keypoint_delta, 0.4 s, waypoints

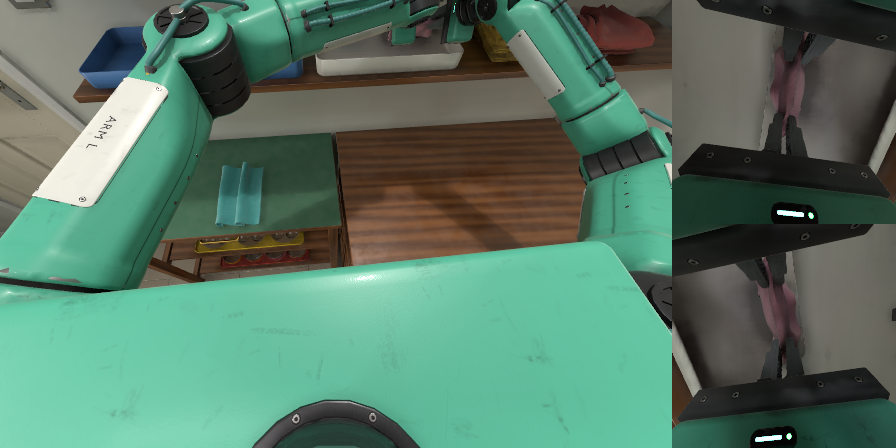R 245 277 705, -24 52 82, -4 -85 53, 7. L 156 277 699, 10 53 84, 5 84 -53, 7. Base. Camera 1466, 0 90 45, 100 0 0

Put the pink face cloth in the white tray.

R501512493502521482502532482 L500513493502520481502531481 B500500500
